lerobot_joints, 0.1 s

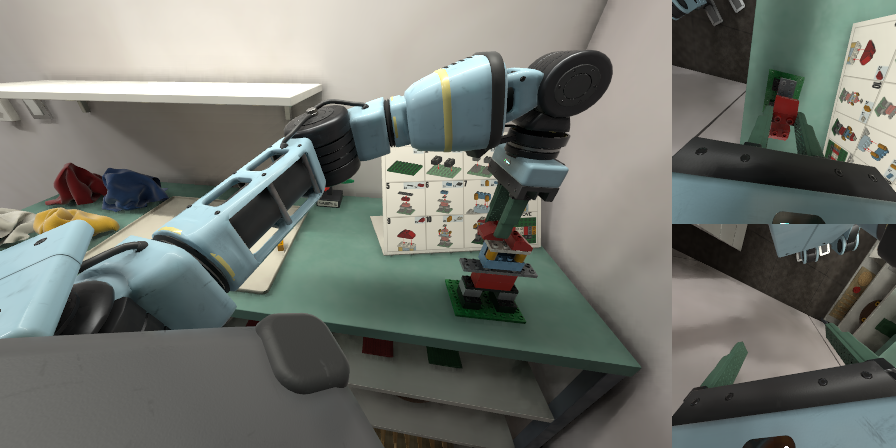R joints 33 119 48 123 -36 108 -125, 271 -310 326, 0 0 -100, 0 100 0, 110. L joints 136 36 -86 74 99 -106 3, 595 256 190, -2 1 -100, 61 80 0, 31. Torso joints 345. Base. Head 60 33. Camera 179 77 425, 41 73 -55, 87 -49 0
{"right_j1.pos": 32.7, "right_j2.pos": 119.1, "right_j3.pos": 48.4, "right_j4.pos": 122.5, "right_j5.pos": -36.2, "right_j6.pos": 107.7, "right_j7.pos": -125.5, "right_grip.pos": 100, "left_j1.pos": 136.5, "left_j2.pos": 35.5, "left_j3.pos": -86.3, "left_j4.pos": 74.0, "left_j5.pos": 98.7, "left_j6.pos": -106.4, "left_j7.pos": 2.8, "left_grip.pos": 28, "t1.pos": 344.6, "forward.pos": 0.0, "left.pos": 0.0, "turn_left.pos": 0.0, "pan.pos": 60.5, "tilt.pos": 33.1}

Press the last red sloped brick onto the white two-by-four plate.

{"right_j1.pos": 32.8, "right_j2.pos": 119.1, "right_j3.pos": 48.4, "right_j4.pos": 122.6, "right_j5.pos": -36.2, "right_j6.pos": 107.6, "right_j7.pos": -125.4, "right_grip.pos": 100, "left_j1.pos": 135.6, "left_j2.pos": 33.1, "left_j3.pos": -86.3, "left_j4.pos": 70.5, "left_j5.pos": 97.6, "left_j6.pos": -105.3, "left_j7.pos": 1.5, "left_grip.pos": 0, "t1.pos": 344.7, "forward.pos": -0.1, "left.pos": 0.2, "turn_left.pos": 0.0, "pan.pos": 60.4, "tilt.pos": 33.1}
